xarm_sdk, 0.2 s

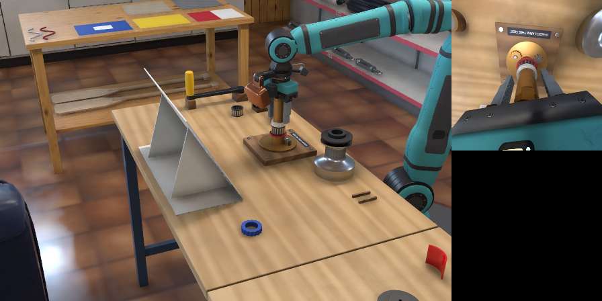R 506 -40 936, 0 0 -100, -51 86 0, 56. Camera 884 1492 1648, -12 -88 -47, -99 15 -2
arm.set_servo_cartesian([505.8, -40.1, 936.1, 180.0, -0.1, -149.1])
arm.set_gripper_position(435)

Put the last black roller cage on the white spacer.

arm.set_servo_cartesian([505.9, -39.8, 981.6, 180.0, 0.0, -149.1])
